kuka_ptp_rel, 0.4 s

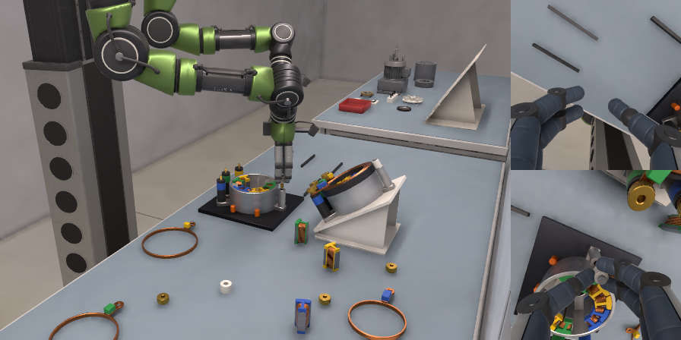R joints -22 2 81 34 -80 91, 426 -30 900, 3 -10 -99, 27 -96 10, 1, tips 0 -8 144, 12 9 146, -12 11 147. L joints 22 -14 105 40 -96 83, 362 259 951, 0 0 -100, 22 -98 0, 26, tips 0 22 146, 12 -21 147, -12 -21 147. Torso joints 841. Base. Camera 623 -1099 1365, -22 90 -38, 97 24 0

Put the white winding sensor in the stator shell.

R: PTP_REL {A1 -0.02, A2 0.34, A3 -2.16, A4 0.20, A5 1.51, A6 -1.03}
R: GRIP(0.0)
L: GRIP(25.7)
